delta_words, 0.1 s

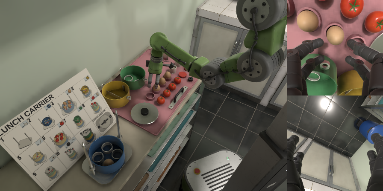R 756 658 1099, 0 100 0, -100 0 6, 126, tips 18 -74 147, 18 74 147, -18 74 147, -18 -74 147. L 53 787 860, -7 100 1, -11 0 -99, 42, tips 18 29 147, 18 -29 147, -18 -29 146, -18 29 146. Base. Camera 859, 0 72 69, 100 0 0

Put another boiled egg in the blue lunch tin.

R right 0i500500500m500500500r500500500 L down 18 near 1 tipaway 0 open 1t500501500i500500500m500500500r500500500 B500500500
